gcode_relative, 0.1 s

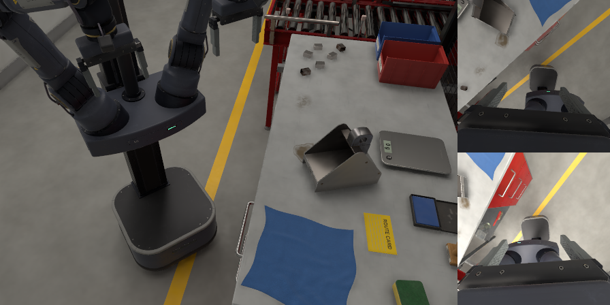R 377 -112 633, 1 9 -100, -5 -100 -9, 110. L 402 193 649, 0 0 -100, 0 -100 0, 110. Camera 1088 -252 1101, -59 36 -72, 53 85 -1

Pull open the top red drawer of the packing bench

T1 G91 G1 X9.6 Y5.7 Z-20.5 A2.2 B-0.3 C-1.1 S70.0
